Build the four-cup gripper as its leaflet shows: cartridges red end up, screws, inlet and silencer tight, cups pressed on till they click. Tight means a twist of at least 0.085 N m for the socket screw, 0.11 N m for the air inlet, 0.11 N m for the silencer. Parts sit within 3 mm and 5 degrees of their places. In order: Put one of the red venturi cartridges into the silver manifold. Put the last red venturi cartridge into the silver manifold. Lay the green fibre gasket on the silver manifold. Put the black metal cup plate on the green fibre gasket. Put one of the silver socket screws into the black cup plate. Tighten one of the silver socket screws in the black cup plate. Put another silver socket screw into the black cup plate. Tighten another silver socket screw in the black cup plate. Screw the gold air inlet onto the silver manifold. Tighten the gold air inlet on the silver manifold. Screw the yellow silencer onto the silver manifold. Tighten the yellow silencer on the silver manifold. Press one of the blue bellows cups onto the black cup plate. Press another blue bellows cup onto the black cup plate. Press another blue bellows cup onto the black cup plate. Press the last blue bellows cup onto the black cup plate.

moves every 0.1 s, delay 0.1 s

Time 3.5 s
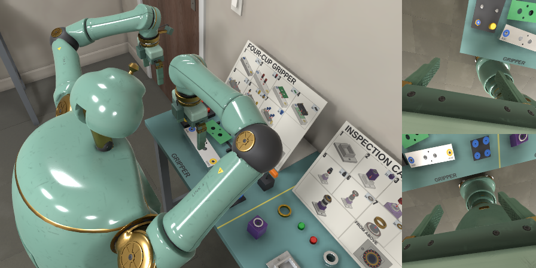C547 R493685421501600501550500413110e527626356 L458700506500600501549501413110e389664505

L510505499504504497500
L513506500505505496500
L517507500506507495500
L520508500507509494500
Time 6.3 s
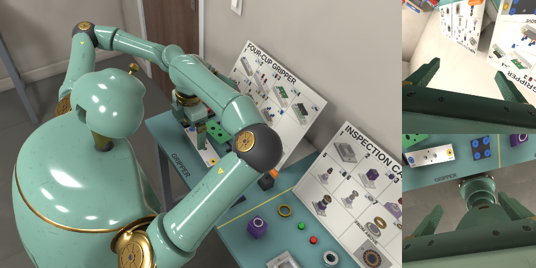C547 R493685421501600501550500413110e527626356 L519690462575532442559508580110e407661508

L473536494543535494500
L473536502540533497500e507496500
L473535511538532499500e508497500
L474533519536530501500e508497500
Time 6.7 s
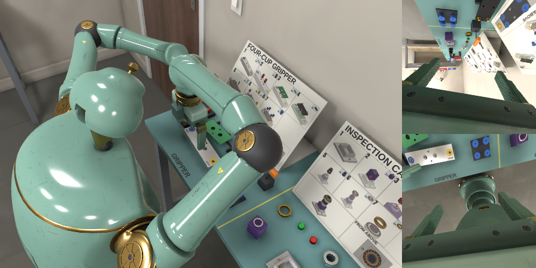C547 R493685421501600501550500413110e527626356 L509704461552559439585469542110e410660508

L475529524533528503500e509494499
L477525528531525505500e509494499
L480520531528523506500e509495499
L482515532525520507500e506497500
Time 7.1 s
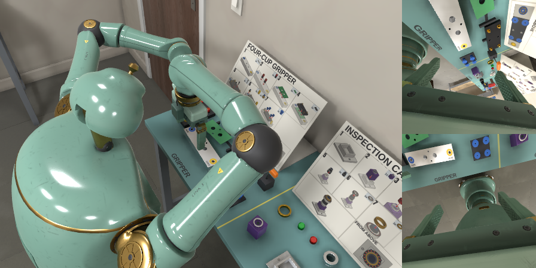C547 R493685421501600501550500413110e527626356 L498716474526588460593466484110e413658508

L483511532522517507500e507496499
L485506530520515507500e507496499
L487504528517513507500e505499500
L489501525515510507500e504499500
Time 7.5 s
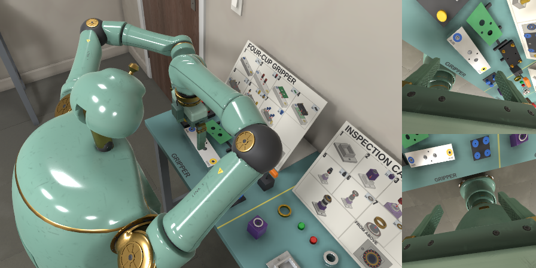C547 R493685421501600501550500413110e527626356 L492720485512597480588481458110e415658508

L491500521512508506500e505497499
L493499517510506505500e505497499
L495498513508505504500e503500500
L495498510506504503500
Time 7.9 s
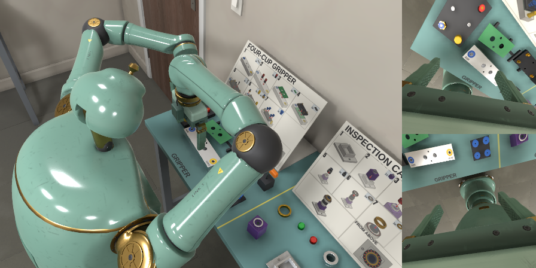C547 R493685421501600501550500413110e527626356 L489720494503600496584495446110e416657507

L497499506504502502500
L499499503
hold
hold
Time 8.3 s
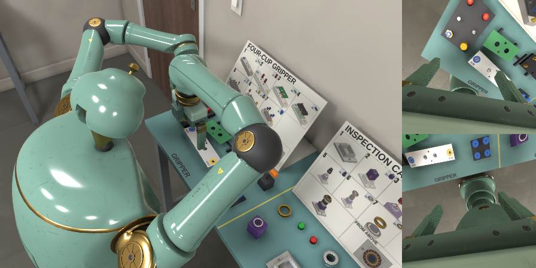C547 R493685421501600501550500413110e527626356 L488720496500600500582500443110e417657507

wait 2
R500494498 L500495500
R502490495499500501500 L502492501500500501460
R510494485 L509500508500500501460
R519502473 L517513515500500500460
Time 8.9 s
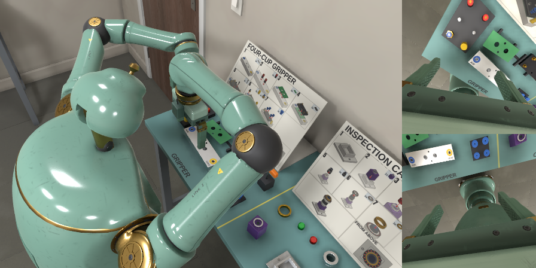C547 R493682420500600500550500413110e527625353 L489718497500600500582500443080e419656507

R526510464 L523525521500500500460
R528514459 L525531523500500500473
R528515457 L525534524
R528516457 L525534523
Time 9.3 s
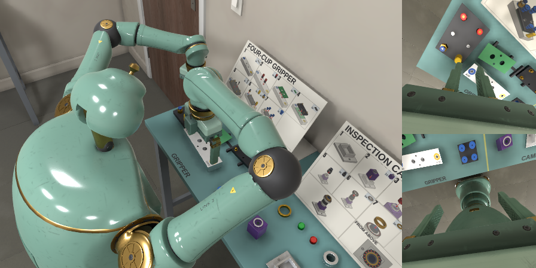C547 R504687404500600501550501413110e536629336 L498729506499600499583501444029e429661507

R529516458 L522532520
R529516458 L518529516
R528516458 L510522510
R529516457e507527452 L504515505
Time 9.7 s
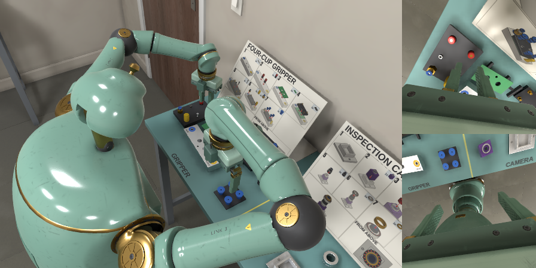C547 R517693387500600501550501413110e542638316 L507742514499600499582501443029e439668505

R528516457
R529516457 L500502500
R529516458
R529516458
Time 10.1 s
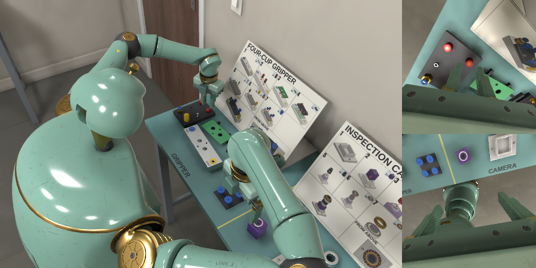C547 R529700369500600501550501413110e541650295 L508745514499600500582500443029e439669505

R529516458
R528516458
R526515462
R524513466
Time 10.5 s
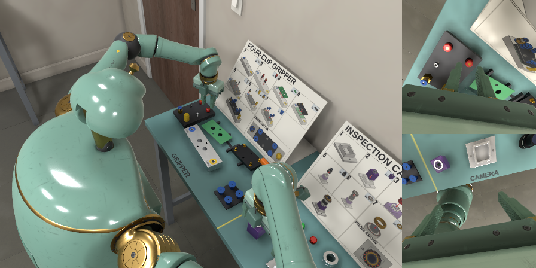C547 R541707352500600501550501413110e534662278 L508745514499600500582500443029e439669505

R517509475
R511505484
R505502493
hold
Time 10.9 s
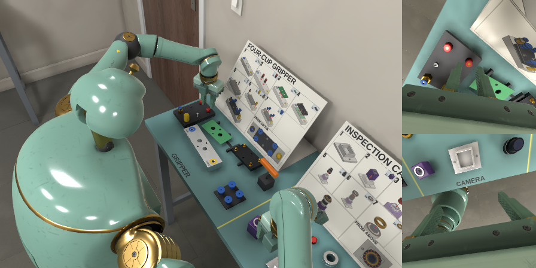C547 R547710343500600500550500413110e530666273 L508745514499600500582500443029e439669505

R500500500500500500500
hold
hold
L500502500
L500505500
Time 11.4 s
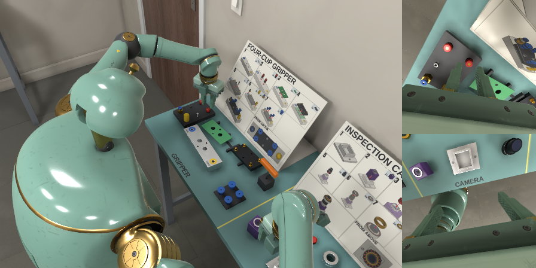C547 R547711343500600500550500413110e530666273 L508745514499600500582500443029e439669505

L500507500
L500508499
L499510499
L499512500
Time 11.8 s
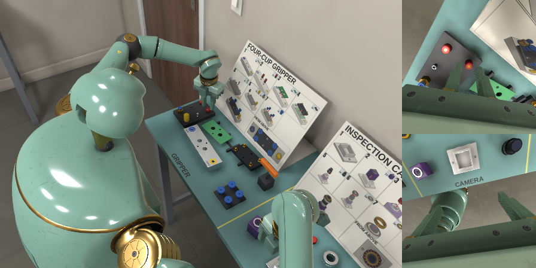C547 R547711343500600500550500413110e530666273 L508748514499600500582500443029e440671505

L500508500
hold
hold
L499499500500499500472
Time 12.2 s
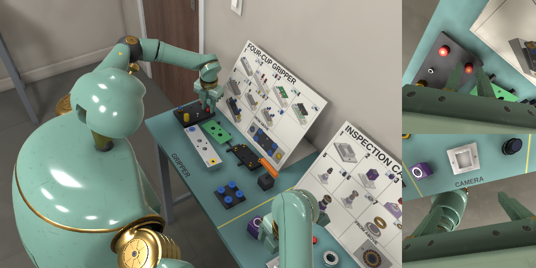C547 R547711343500600500550500413110e530666273 L508751514499600500582500443029e440672505

hold
hold
hold
L500498500
L500493500
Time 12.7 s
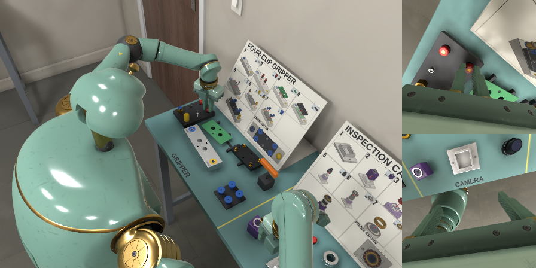C547 R547711343500600500550500413110e530666273 L508751514499600500583500444015e440672505

L500485498
L499473493
L498466485
L497476468
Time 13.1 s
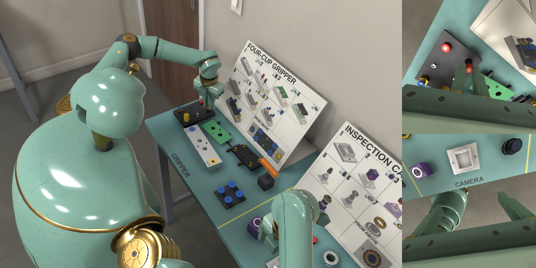C547 R548711343500600500550500413110e530666273 L508743512500600500583500444015e438667505

L497491451
L496500442
L496500441
L496501441
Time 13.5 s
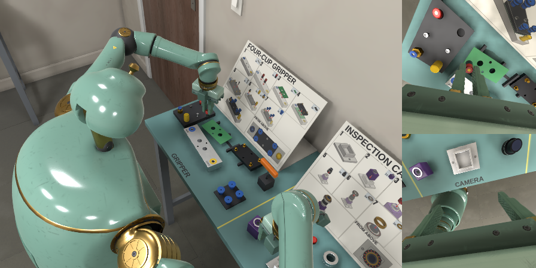C547 R548711343500600500550500413110e530666273 L506739492500600500583501444015e438664505

L496501441
L496502444
L497502451
L498505466
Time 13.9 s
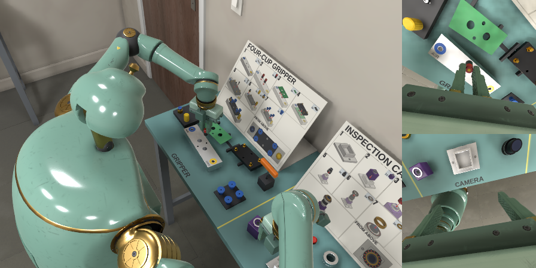C547 R547711343500600500550500413110e530666273 L504739467499600500583501444015e445664503

L499508481
L499507492
hold
hold
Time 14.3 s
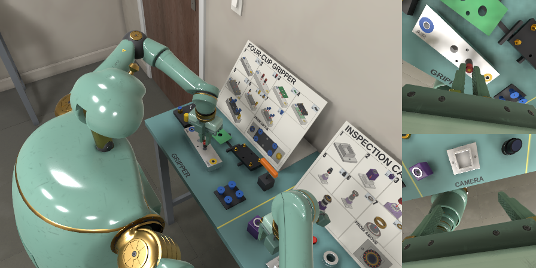C547 R548711343500600500550500413110e530666273 L504742462499600500583500444015e447665502

L500499500
hold
L499502500
L499505499
L499510499
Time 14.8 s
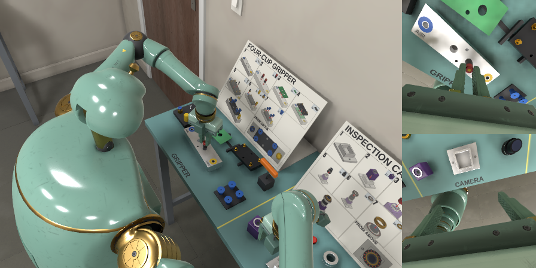C547 R547711343500600500550500413110e530666273 L504743462499600500583500444015e448666502

L500513500
L500516501
L499518500500501499500
L499510500
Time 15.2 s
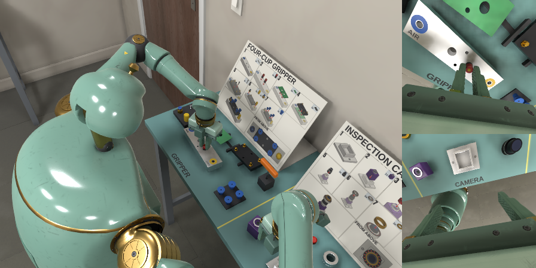C547 R548711343500600500550500413110e530666273 L504749462499600500583500444015e448670502

hold
hold
hold
L500501500500500500514
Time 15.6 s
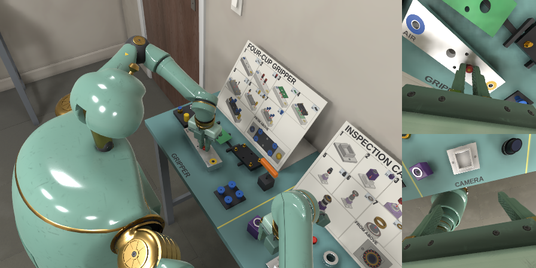C547 R547711343500600500550500413110e530666273 L504750462500600500583500444015e448670502

L500500500
L500494500
L499487502
L499483514
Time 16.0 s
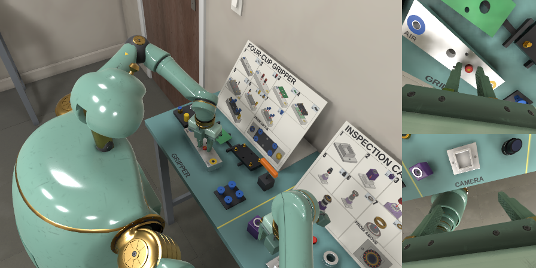C547 R548711343500600500550500413110e530666273 L504748462500600500583500444029e448669502

L498483529
L497488543
L497494551
L497497554e480496506
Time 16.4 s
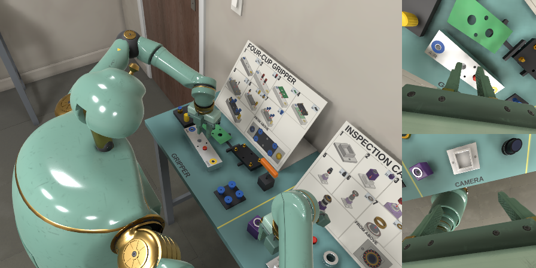C547 R547711343500600500550500413110e530666273 L503743478500600499583499444029e439666505

L496497555
L496497554
L496497555
L497497555
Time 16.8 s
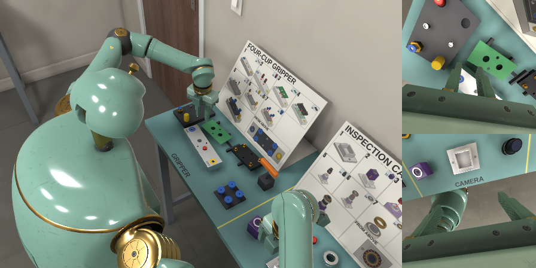C547 R547711343500600500550500413110e530666273 L502742501500600499583499444029e433666507

L497497554
L497499550
L497502543
L498506528
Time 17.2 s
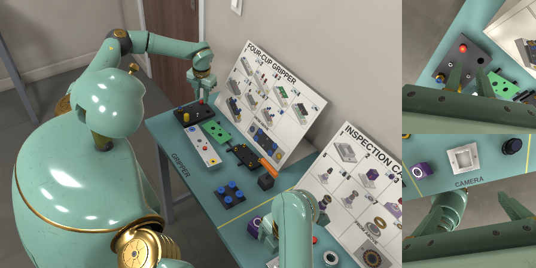C547 R547711343500600500550500413110e530666273 L501742522500600499583499444029e433667507

L499509514
L500507504
hold
hold
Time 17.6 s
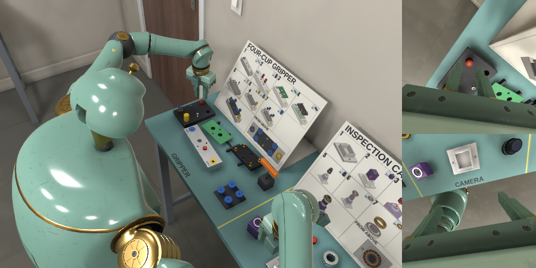C547 R547711343500600500550500413110e530666273 L501744526500600500583500444029e434669507

L500499500
hold
L500502500
L500506499
L500508499
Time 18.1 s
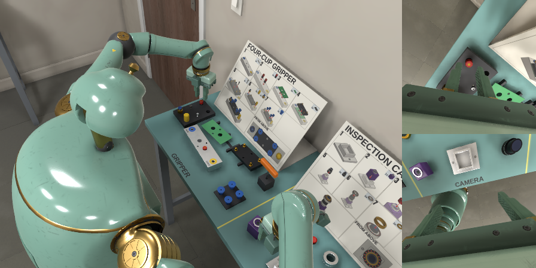C547 R547711343500600500550500413110e530666273 L501746526500600500583500444029e434670507

L500508500
L499510500
L499511500
L499508500
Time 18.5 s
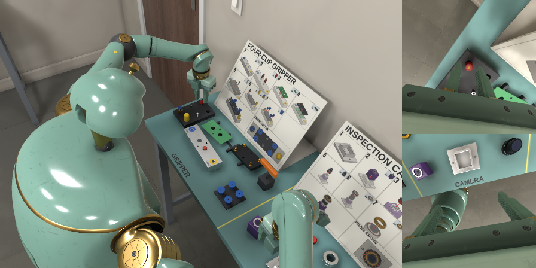C547 R547711343500600500550500413110e530666273 L501750526500600500583500444029e435672507

hold
hold
L500499499
L500499499501500500472
hold
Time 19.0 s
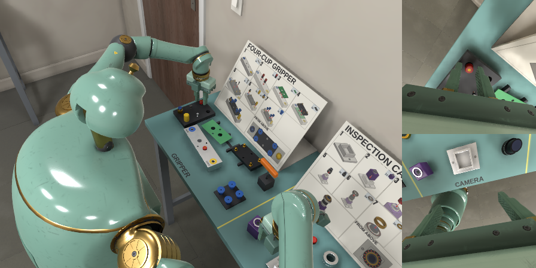C547 R547711343500600500550500413110e530666273 L501751526500600500583500444029e435672507

hold
hold
L499497500
L500492500
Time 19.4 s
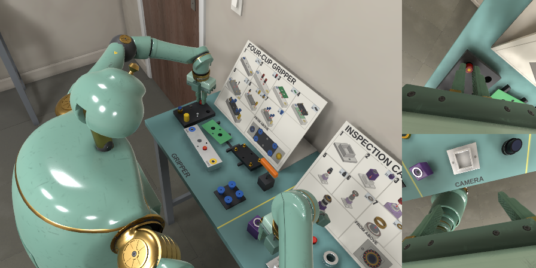C547 R547711343500600500550500413110e530666273 L501750526500600501583500444015e435672507

L500482499
L500470497
L499470486
L499481467
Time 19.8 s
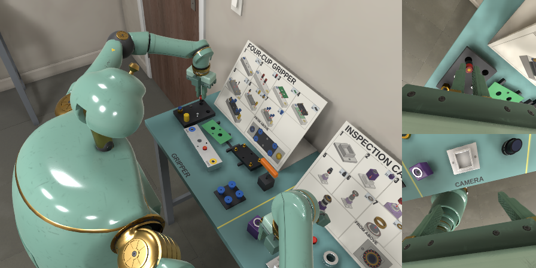C547 R547710343500600500550500413110e530666273 L501740522501600501583500444015e432667507

L499492453
L498497448
L498500447
L498500447
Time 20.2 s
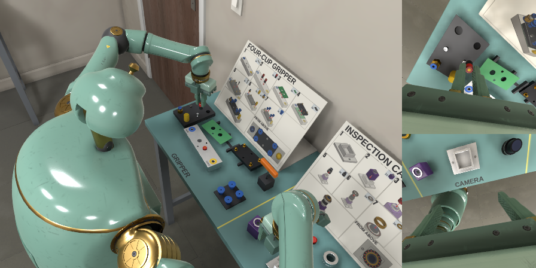C547 R547711343500600500550500413110e530666273 L500739503500600502583501444015e430665507

L499500447e509494497
L499500447
L499501450
L498502454
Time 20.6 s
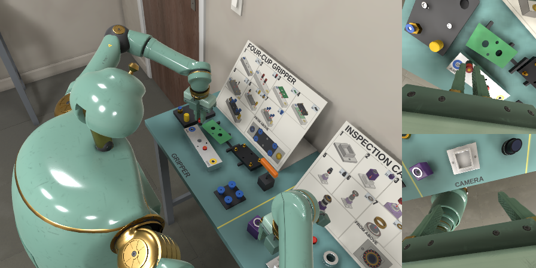C547 R547711343500600500550500413110e530666273 L499739479500600501583501444015e434663506

L499504465
L499507480
L500506491499500500500
L500503497
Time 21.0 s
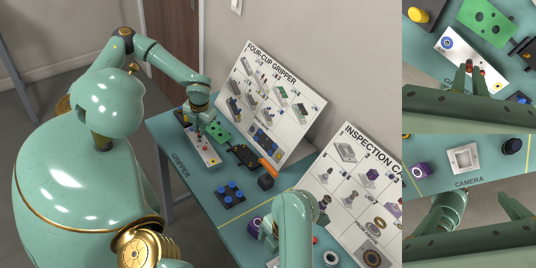C547 R547711343500600500550500413110e530666273 L499741472500600501583500444015e438664505

hold
hold
L499503499
L499506499
L499511500
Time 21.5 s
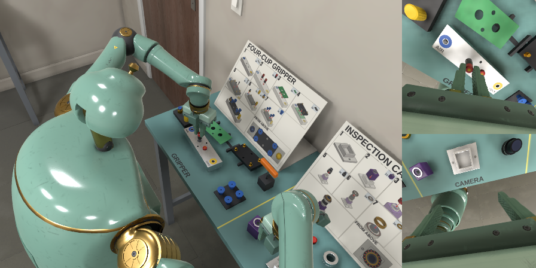C547 R547711343500600500550500413110e530666273 L499742472500600500583500444015e439665505

L500514500
L500517500
L500515500
L499510500
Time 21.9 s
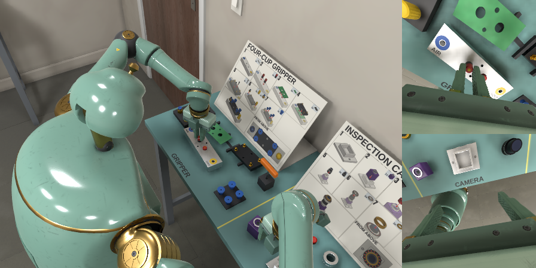C547 R547711343500600500550500413110e530666273 L499748472500600500583500444015e440668505

hold
hold
L500501500500500500514
L500500500
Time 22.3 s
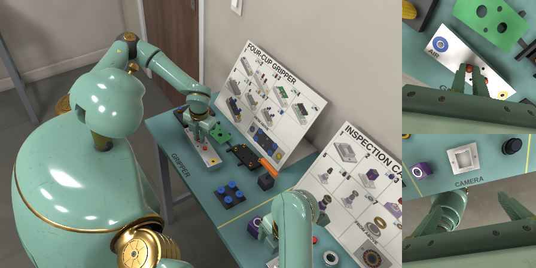C547 R547711343500600500550500413110e530666273 L499750472500600501583500444015e440669505

L500495500
L500489500500498500500
L503482504500490500500
L508480509500480500538
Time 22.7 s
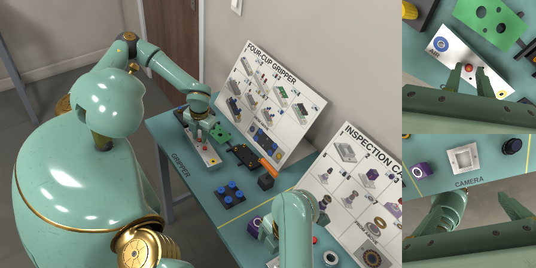C547 R547711343500600500550500413110e530666273 L499747472500600501584500446029e440667505

L516488515499467500500
L521499520500457500500
L522505522500451500500
L522507522500451499500
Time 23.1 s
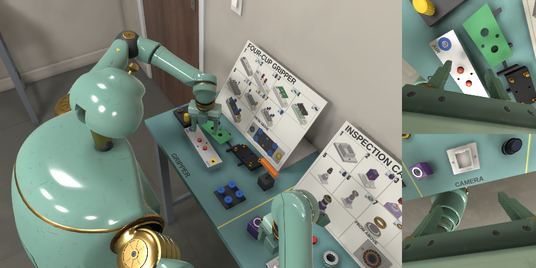C547 R547711343500600500550500413110e530666273 L506744479500600500600501494067e443668504

L521508520500454499500
L518509518500460499500
L512510512500473499500
L505511505501487500500
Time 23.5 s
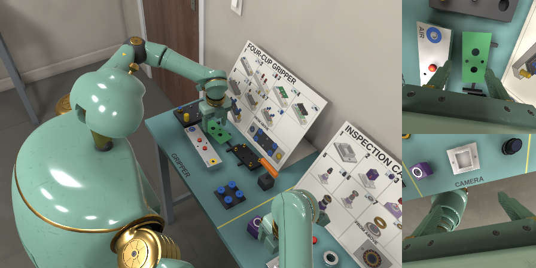C547 R548711343500600500550500413110e530666273 L515747487500600500584500554067e447673502

L501507501
hold
L500499500500500499500
L500499500
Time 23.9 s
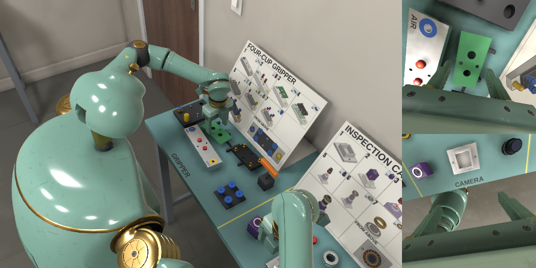C547 R547711343500600500550500413110e530666273 L516750487500600501580500559067e448674502

hold
L500500500
L500503500
L500506500
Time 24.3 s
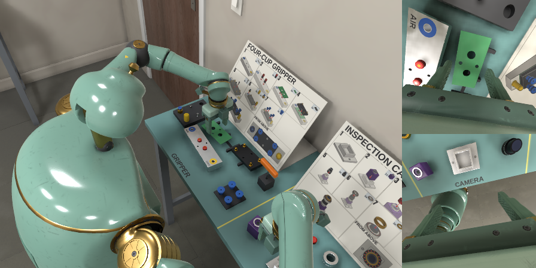C547 R547711343500600500550500413110e530666273 L516750487500600500580500560067e448675502

L499507500
L499507499
L499508499
L500509500
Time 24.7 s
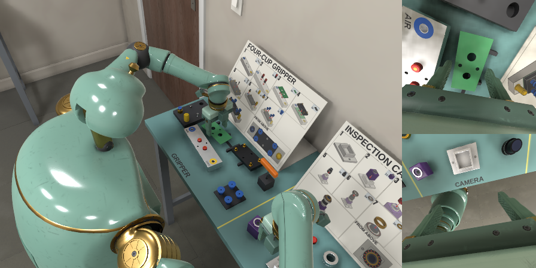C547 R547711343500600500550500413110e530666273 L516754487500600500580500560067e448676502

hold
hold
hold
L499500500500500500485
hold
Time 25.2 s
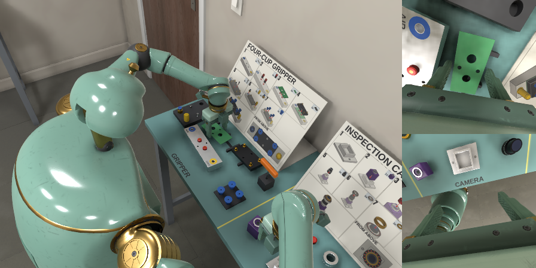C547 R547711343500600500550500413110e530666273 L516755487500600500580500560067e448677502

hold
hold
L500497499
L500491499500500500490
L497483496500501500500
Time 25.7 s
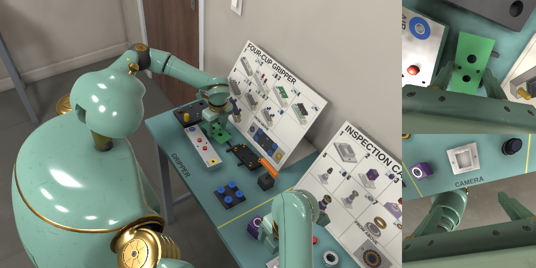C547 R547711343500600500550500413110e530666273 L516755487500600500580500560058e448677502

L493475489500503500500
L486475477500506500500
L479484464500508500500
L475493459500509501500
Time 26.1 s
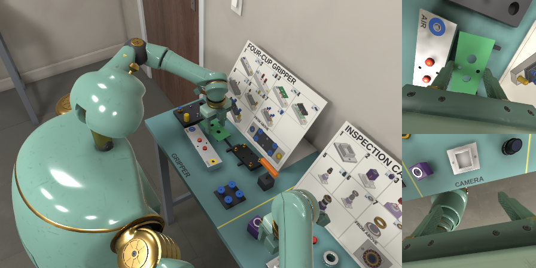C547 R547711343500600500550500413110e530666273 L512746481501600501584499555058e445671503

L476496461500509501500
L482500469499507501500
L489505482499504500500
L495506491499502500500
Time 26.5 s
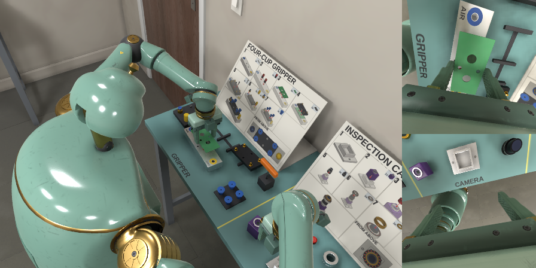C547 R547711343500600500550500413110e530666273 L503745466500600501589500545058e444671504

L498503497
hold
hold
L498502503
L497503506
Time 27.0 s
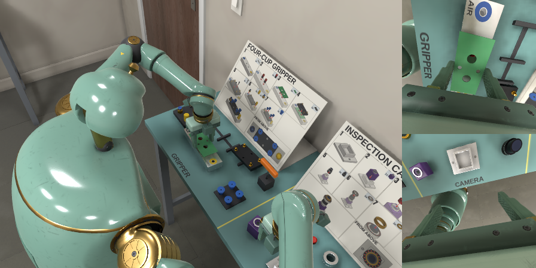C547 R547711343500600500550500413110e530666273 L502746465500600500590500544058e444672504

L498503505
L499502502
L499506500
L499509500
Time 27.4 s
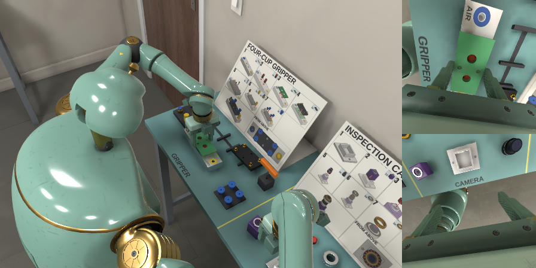C547 R547711343500600500550500413110e530666273 L501748467500600500590500544058e443673504

L500507500
hold
hold
L499500499
